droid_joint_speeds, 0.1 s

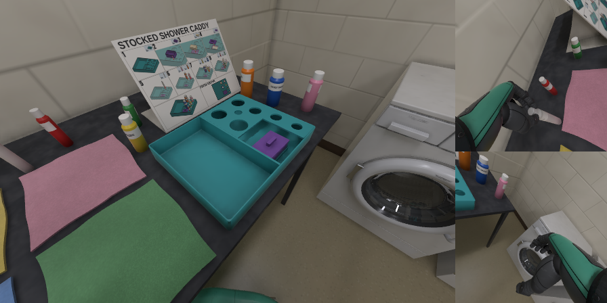R joints 78 117 -49 122 96 -65 23, 406 -461 193, 0 0 -100, 99 -17 0, 82, tips 15 -2 124, 21 95 125, 3 95 125, -13 95 121, -27 96 106. L joints 116 103 -79 86 92 -77 -11, 420 635 190, 0 0 -100, -99 -13 0, 9, tips 15 -32 124, 21 -57 126, 4 -57 125, -12 -51 122, -28 -53 109. Torso joints 169. Base. Head 6 34. Camera 183 9 390, 67 8 -73, 10 -100 -2

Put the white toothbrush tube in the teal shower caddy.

[0.00, 0.00, -0.01, 0.00, 0.00, 0.00, -0.01, 0.15, 0.000, 0.000, 0.000, 0.000, 0.000, 0.000, 0.000, 0.000, 0.000, 0.000, 0.000, 0.000, 0.000, 0.000, 0.000, 0.04, -0.09, 0.19, -0.06, -0.05, -0.22, 0.03, 1.00, 0.000, 0.000, 0.000, 0.000, 0.000, 0.000, 0.000, 0.000, 0.000, 0.000, 0.000, 0.000, 0.000, 0.000, 0.000, 0.000, 0.000, 0.000, 0.00, 0.00, 0.00]
